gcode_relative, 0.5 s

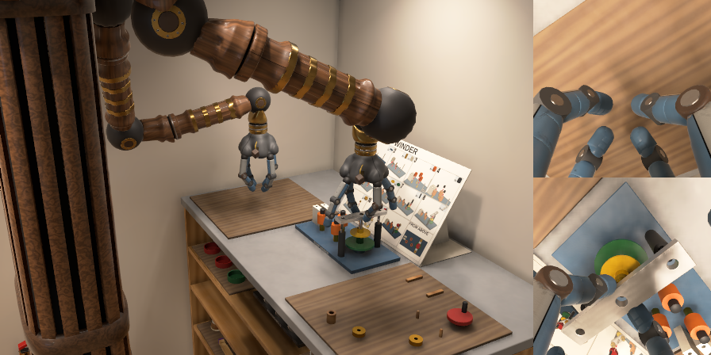R 683 4 133, -1 0 -100, -5 100 0, 24, tips 0 -22 178, 115 0 177, 0 21 177, -115 0 177. L 551 392 108, 0 0 -100, -97 -25 0, 33, tips 0 26 178, 27 0 179, 0 -26 178, -27 0 179. Base. Camera -222 -1219 826, 41 83 -36, 89 -45 -1

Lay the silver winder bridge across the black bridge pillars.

T1 G91 G1 X0.2 Y0.5 Z-13.4 A0.0 B-0.2 C-0.2 S8.5
